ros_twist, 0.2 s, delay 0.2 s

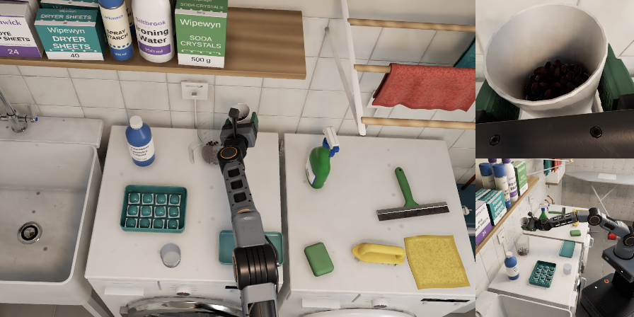R 655 -495 226, 54 -80 -26, -71 -60 37, 66. Camera 111 153 1424, 33 -39 -86, -69 -72 6

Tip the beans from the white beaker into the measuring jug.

twist: {linear: {x: 0.005, y: -0.008, z: -0.020}, angular: {x: -0.31, y: 0.50, z: 0.15}}
gripper: {position: 0.061}
